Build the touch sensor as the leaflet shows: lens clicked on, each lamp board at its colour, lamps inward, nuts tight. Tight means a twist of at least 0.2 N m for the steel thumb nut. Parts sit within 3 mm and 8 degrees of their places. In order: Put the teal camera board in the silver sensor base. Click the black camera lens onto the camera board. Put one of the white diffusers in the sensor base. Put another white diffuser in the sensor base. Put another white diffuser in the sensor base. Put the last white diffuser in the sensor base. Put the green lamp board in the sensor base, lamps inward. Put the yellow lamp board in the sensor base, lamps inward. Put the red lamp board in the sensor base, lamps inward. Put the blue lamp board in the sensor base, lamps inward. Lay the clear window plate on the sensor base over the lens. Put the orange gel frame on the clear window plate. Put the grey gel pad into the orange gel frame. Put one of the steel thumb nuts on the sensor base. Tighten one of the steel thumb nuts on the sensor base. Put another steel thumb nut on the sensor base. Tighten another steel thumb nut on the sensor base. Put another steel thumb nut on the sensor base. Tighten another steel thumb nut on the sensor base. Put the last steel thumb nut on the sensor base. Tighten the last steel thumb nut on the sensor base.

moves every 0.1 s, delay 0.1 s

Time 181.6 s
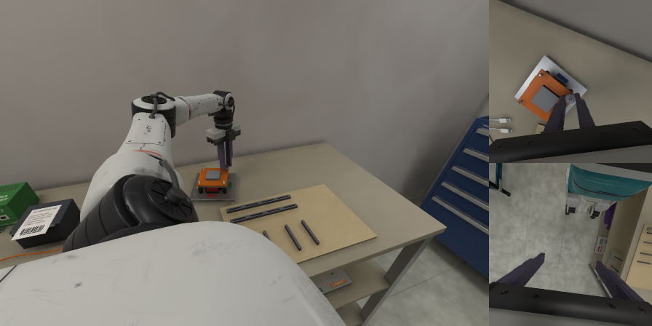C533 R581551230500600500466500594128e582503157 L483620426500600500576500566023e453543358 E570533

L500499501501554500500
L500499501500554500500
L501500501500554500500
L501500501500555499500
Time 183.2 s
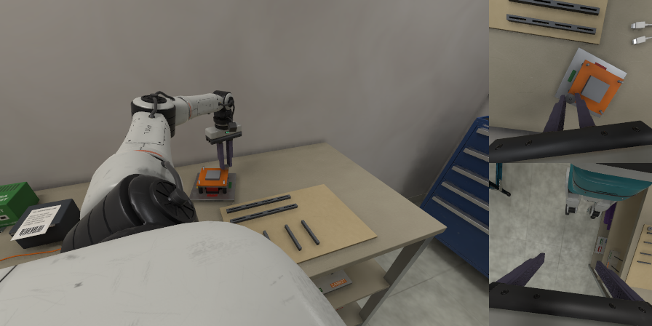C533 R581551230500600500466500594128e582503157 L483620426500600500412499452023e453542358 E570533

L501499500500551500515
L501499500500532500510
hold
hold
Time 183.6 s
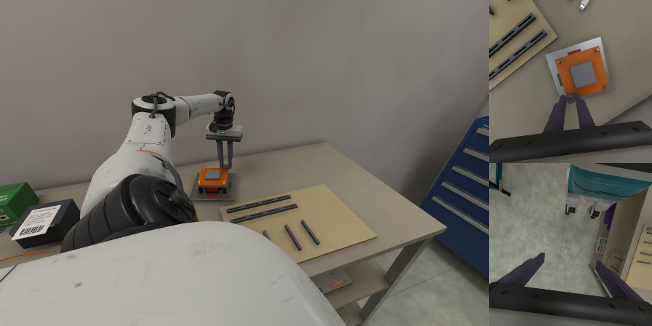C533 R581551230500600500466500594128e582503157 L483620426499600500402500519023e453542358 E570533

L501500500500496500500
L499501500500477500500
L499501500500456500500
L499500500500447500500
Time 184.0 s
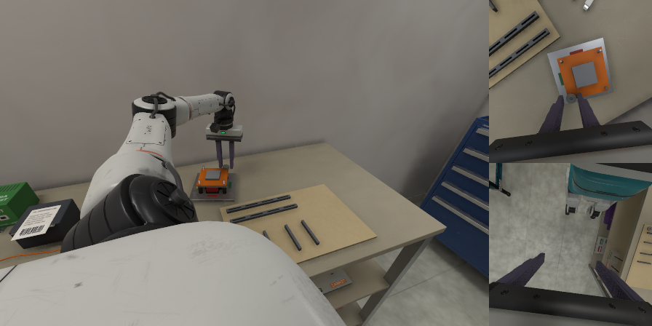C533 R581551230500600500466500594128e582503157 L483620426500600500400500505033e453543358 E570533

L500500499500445500500
L500500500500445500500
L500500500500446500500
L500501500500446500500
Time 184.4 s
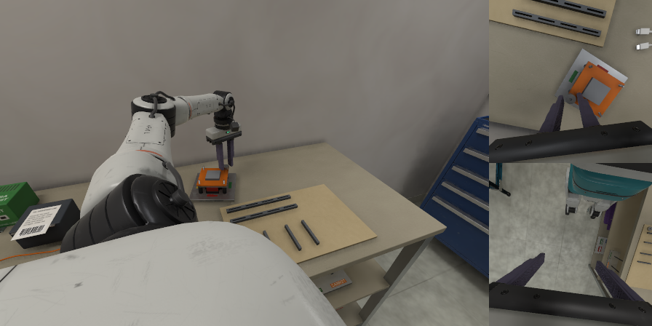C533 R581551230500600500466500594128e582503157 L483620426500600500429500429033e453542358 E570533

L500500500500446500500
L500499500500446500500
L500500500500446500500
L500500500501445500500
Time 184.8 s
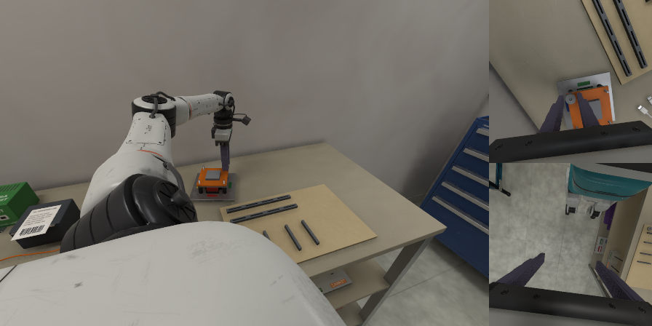C533 R581551230500600500466500594128e582503157 L483620426500600499505499400033e453542358 E570533

L500500500501445500500
L500500500500446500500
L500500500500446500500
L500501500500446500500
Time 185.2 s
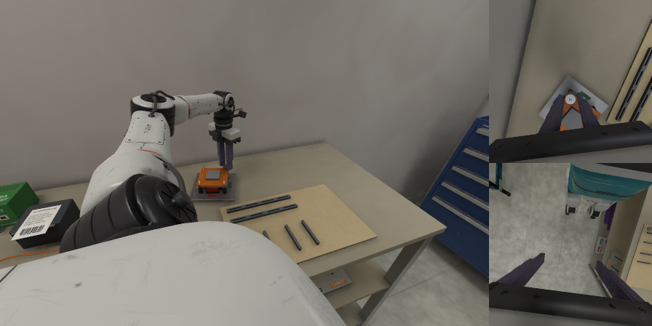C533 R581551230500600500466500594128e582503157 L483620426500600500577500437033e453542358 E570533

L500500500500446500500
L500500500500445500500
L500500500500445500500
L500500500500446500500
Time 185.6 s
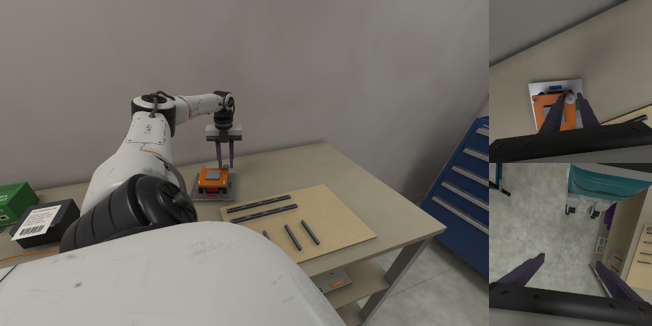C533 R581551230500600500466500594128e582503157 L483620426500600500599500516033e453542358 E570533

L500500501500446500500
L500500500500446500500
L500500500500446500500
L500500500500446500500
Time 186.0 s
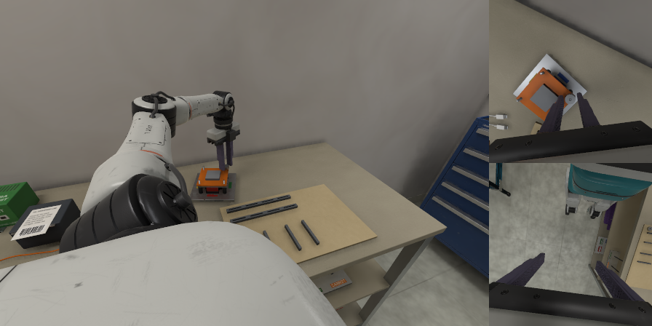C533 R581551230500600500466500594128e582503157 L483620426500600500555500584033e453542358 E570533

L500500500500446500500
L500500500500445500500
L500500499500449500467
L499500499500469500500
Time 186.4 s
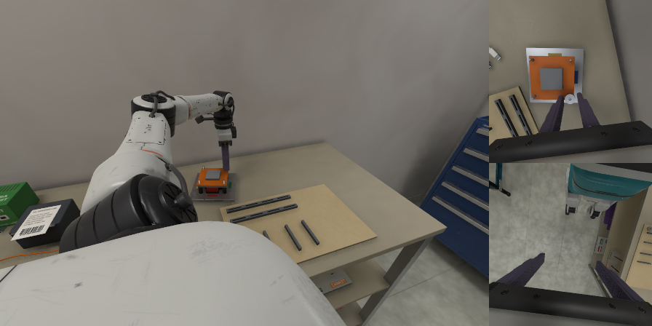C533 R581551230500600500466500594128e582503157 L483620426500600500474500597033e453542358 E570533

L499500500
hold
hold
hold
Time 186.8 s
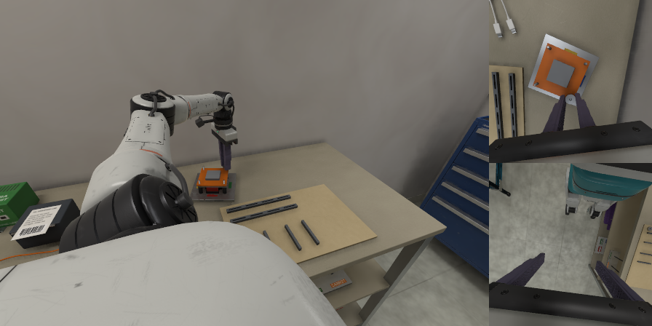C533 R581551230500600500466500594128e582503157 L483620426500600500449500586024e453541358 E570533

hold
hold
L500499500500523500500
L500499500500547500500
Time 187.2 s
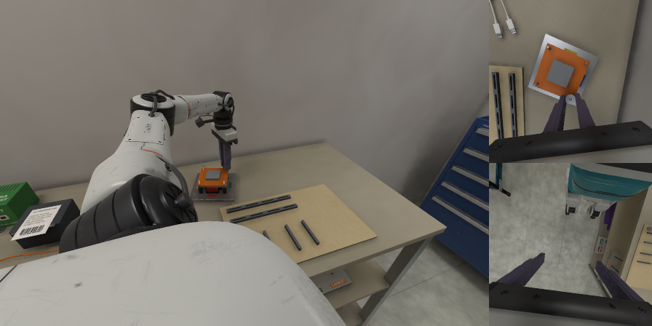C533 R581551230500600500466500594128e582503157 L483620426500600500454500589024e453541358 E570533

L500499500500554500500
L501499501500554500500
L500499501500554500500
L500499501500554500500
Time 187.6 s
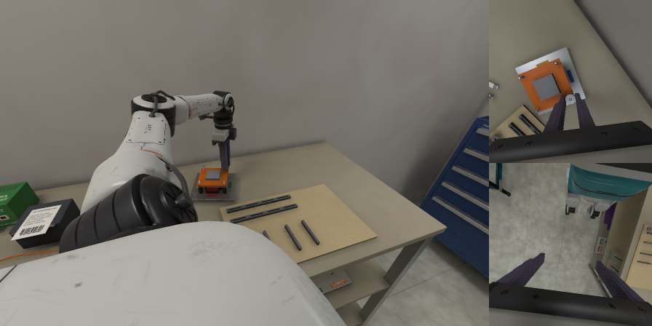C533 R581551230500600500466500594128e582503157 L483620426500600500533500594023e453542358 E570533

L500499501501554500500
L500499501501555500500
L500499501500555500500
L500499501500554500500
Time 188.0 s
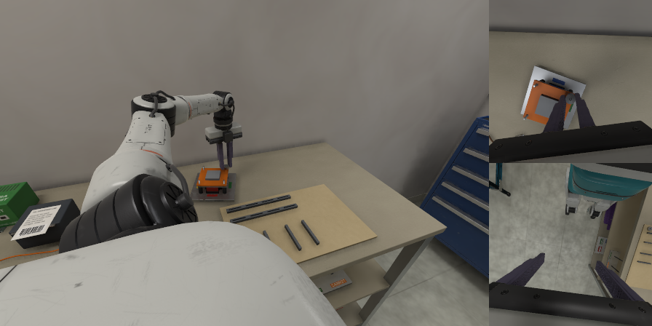C533 R581551230500600500466500594128e582503157 L483620426500600500593500538023e453542358 E570533

L500499501501554500500
L500499501501555500500
L500498500500555500500
L500498500500554500500
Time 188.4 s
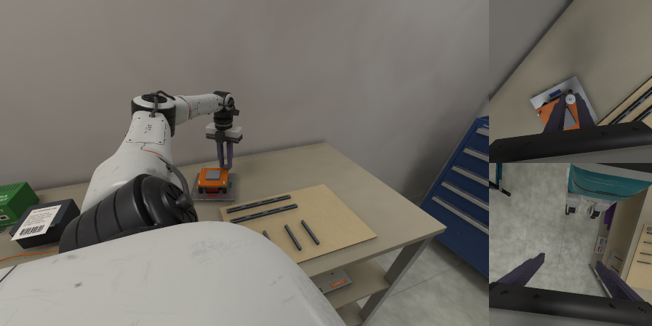C533 R581551230500600500466500594128e582503157 L483620426500600500590500457023e453542358 E570533

L500499500500554500500
L500499501500554499500
L500499500500554499500
L500499500500555500500
